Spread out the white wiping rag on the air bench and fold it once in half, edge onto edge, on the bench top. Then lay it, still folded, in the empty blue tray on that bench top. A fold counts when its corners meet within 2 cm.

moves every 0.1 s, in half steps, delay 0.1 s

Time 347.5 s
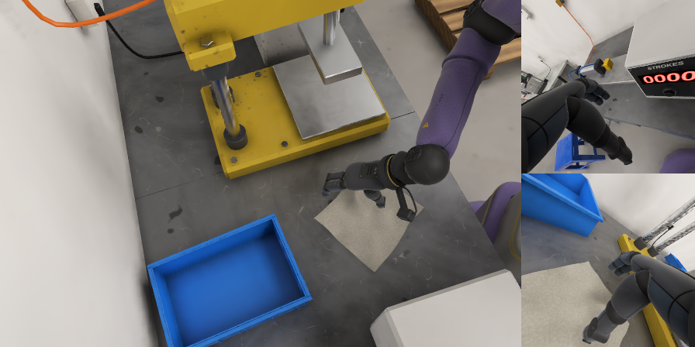C563 R524709340497600502404497527083t517483601i526599603m507599603e584647399 L612664264504600507548492587083t517511604i526408607m507408607e690648264

R502496507498464499500
R500498506500464500500e474464535
R501498504500464500500
R501498504500464500500
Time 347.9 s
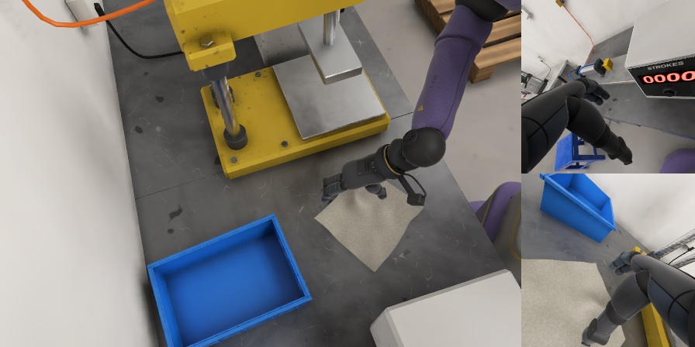C563 R524709341497600501400497499083t517482600i526599603m507599603e579640407 L612664264504600507548492587083t517511604i526408607m507408607e690648265

R501498504500466500500
R501498504500464500500
R501498504499464498500
R501498504499464498500
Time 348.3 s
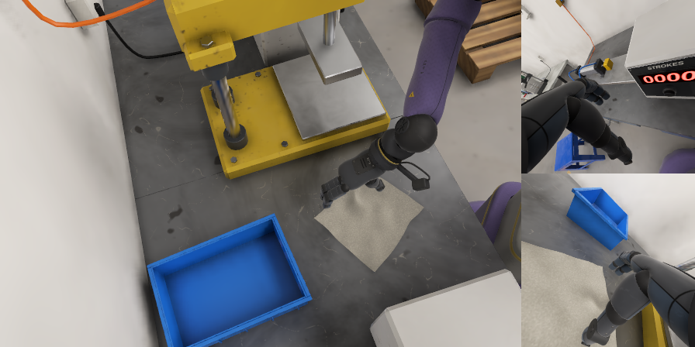C563 R524709342497600500404498472083t517482600i526599603m507599603e573632413 L612665264504600507548492587083t517511604i526408607m507408607e690648264

R501498502500464500500
R501498502500464500500e459458508
R501498504500466500500
R501498504500466500500
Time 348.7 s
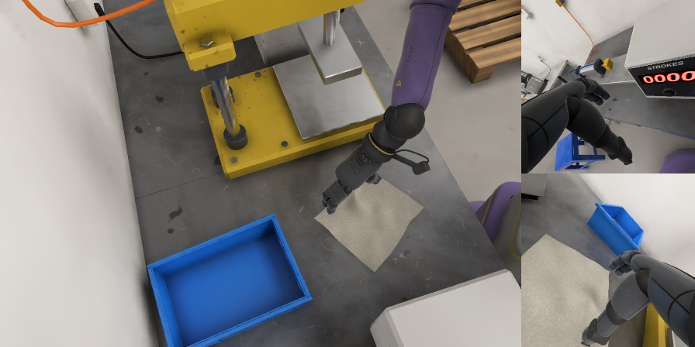C563 R523709343498600499415498447083t517482600i526599603m507599603e565623415 L612665264504600507548492587083t517511604i526408607m507408607e690648264

R501498502501464498500
R501502502501466498500
R501516504500478500500
R500530506
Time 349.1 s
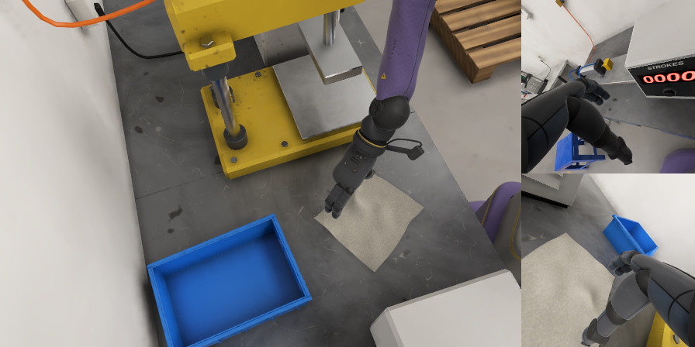C563 R523710343499600499431499427083t517482600i526599603m507599603e558618413 L612665264504600507548492587083t517511604i526408607m507408607e690648264

R501538504
R502536501500500500500t500497498i500503498m500503498
R502524492500496500500t499497498
R501508488500492500500t500497498i500505497m500505497
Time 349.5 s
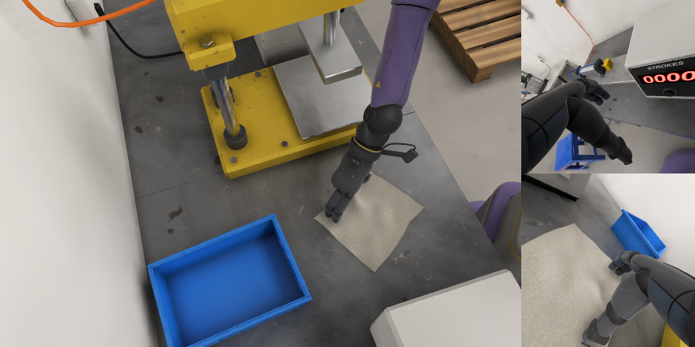C563 R523718343499600499433499426083t517480599i526601601m507601601e560623410 L612664264504600507548492587083t517511604i526408607m507408607e690648264

R502506486500490500500t499497497i500504497m500504497
R502506486500490500500t500495496i500506496m500506496
R502506484500490500500t501495495i500505496m500505496
R502506484500490500500t502494494i500506495m500506495
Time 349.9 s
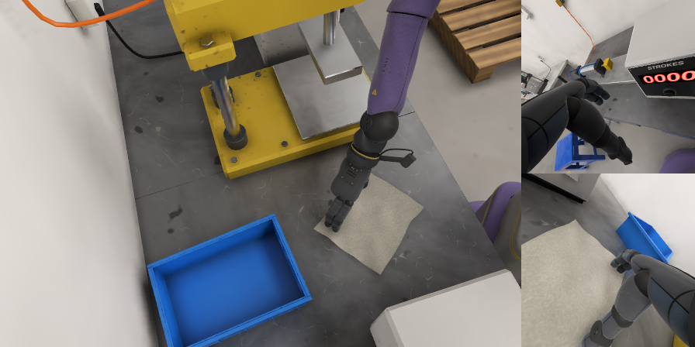C563 R523719340500600499438499421083t515474595i526607597m507607597e556623407 L612665264504600507548492587083t517511604i526408607m507408607e690648264

R502506486500490500500t502495494i500506495m500506495
R502506486500490500500t501496493i500507493m500507493
R502504484500490500500t501497495i500506495m500506495
R500502484500492500500m500503497
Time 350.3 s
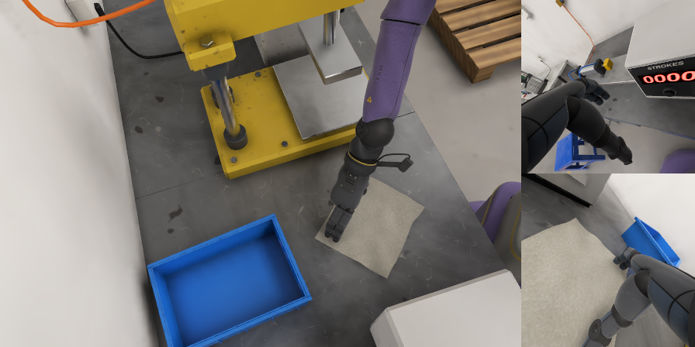C563 R523721336500600499445499417083t516469589i526614590m507614590e553623403 L612665264504600507548492587083t517511604i526408607m507408607e690648264

R500502492499494502500i500499501m500499501
R502496499i500497503m500497503
R504474501t503498497
R508452500498502499500t502501502i500492507m500492507
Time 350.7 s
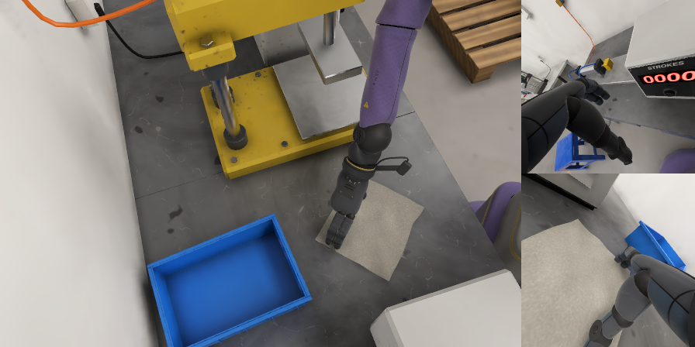C563 R523720335500600499448499415083t516470590i526614591m507614591e551622403 L612665264504600507548492587083t517511604i526408607m507408607e690648264

R523450498498514499500t501508509i500487510m500487510
R537464500500526500500t500511510i500488509m500488509
R545478502500532500500i500488508m500488508e548524531
R548484500500534500500t500506503i500488506m500488506e555534525
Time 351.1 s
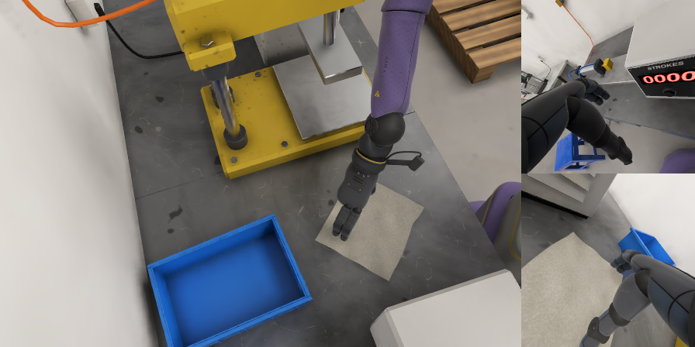C563 R528712334500600499437499422083t517477598i526602601m507602601e557621410 L612665264504600507548492587083t517511604i526408607m507408607e690648264

R550486499500536500500t500505502i500488504m500488504e563540521
R550486499500536500500t500505502i500488502m500488502
R549486501500536500500t500506504i500490501m500490501
R552486499500536500500t500507504i500486501m500486501
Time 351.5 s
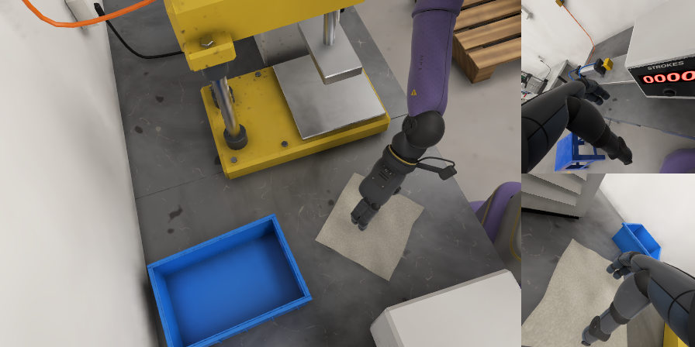C563 R538709334500600499418500442083t517484601i526587606m507587606e572630413 L612665264504600507548492587083t517511604i526408607m507408607e690648264

R552486499500536500500t499507503i500487500m500487500
R550488499500536500500t500512502i500488500m500488500
R549488501500536500500t500511502i500494500m500494500
R548488500500532500500t500513500i500495500m500495500e559530487
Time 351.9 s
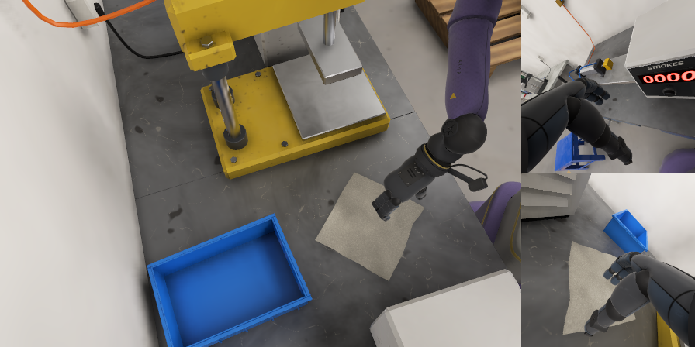C563 R548707334500600499406500467061t517495606i526572607m507572607e588639412 L612665264504600507548492587083t517511604i526408607m507408607e690648265

R529490499502520501500t500511500i500496500m500496500
Rt500510500
R504498501500500500500t500505500i500495499m500497499
Rt501520498i500485496m500491498
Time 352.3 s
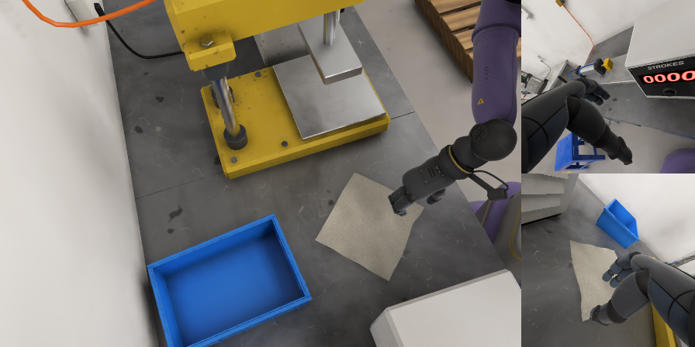C563 R553705333500600500402500479043t517508606i526567607m507567607e592641411 L612665264504600507548492587083t517511604i526408607m507408607e690648264

Rt500504500i500501500m500501500
R502502501t500504499i500500501m500502500
R503518505499500502500t499495500i500506501m500506501
R502536507499502504500
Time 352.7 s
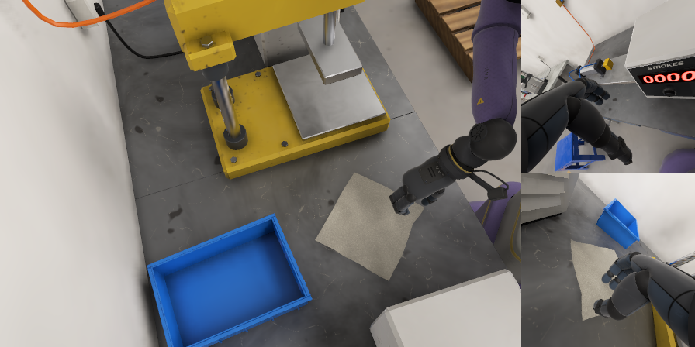C563 R553706334500600500402500479032t517516605i526564606m507564606e593642410 L612664264504600507548492587083t517511604i526408607m507408607e690648264

R504540507499502504500
R503534505499500504500
R501528502
R502524501
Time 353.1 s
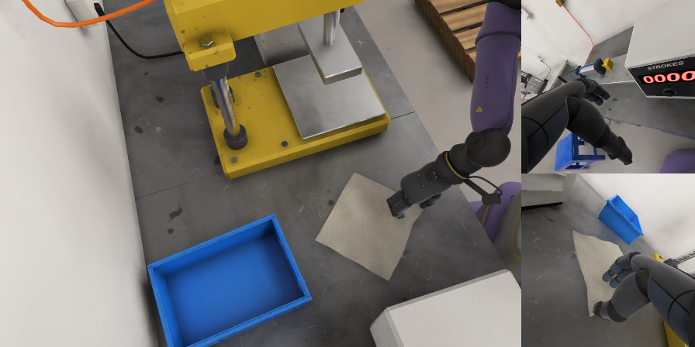C563 R553715335497600499402497479037t517514605i526567606m507567606e596644408 L612665264504600507548492587083t517511604i526408607m507408607e690648264

R502512501
Rt501501500
Rt502511499i500494499m500497500
Rt501503500i500497500
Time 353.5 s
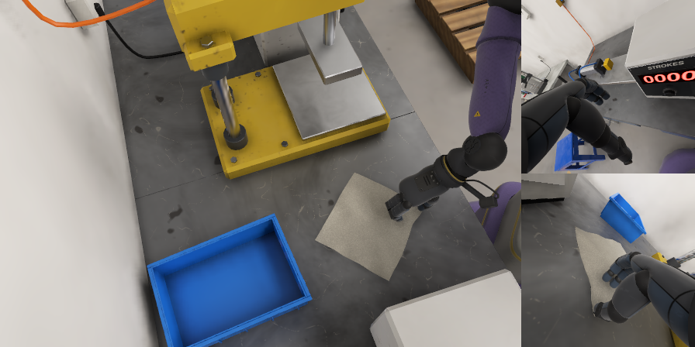C563 R553716335498600499402497479038t515513605i526567606m507567606e596644408 L613665264504600507548492587083t517511604i526408607m507408607e690648264

Rt502515498i500490498m500495499
Rt501502501i500497501m500497501
Rt502511498i500492498m500496499
Rt503523493i500483494m500491498
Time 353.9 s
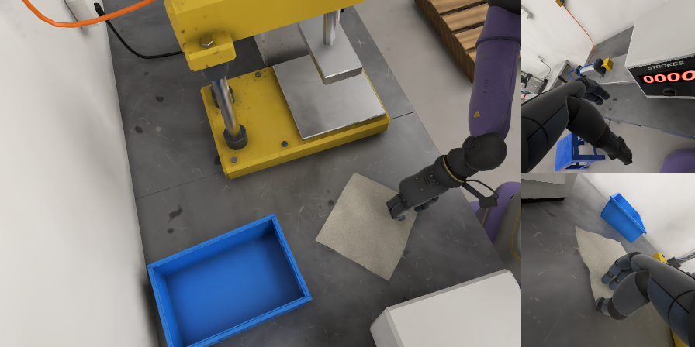C563 R553717335498600499402497479022t516523604i526561606m507561606e596644408 L613665264504600507548492587083t517511604i526408607m507408607e690648264

R503506503499500502500t504534484i500475488m500486495
R503502503499500504500i500478490m500489497
Rt503521489i500481491m500492498
R503500503499500502500m500492498
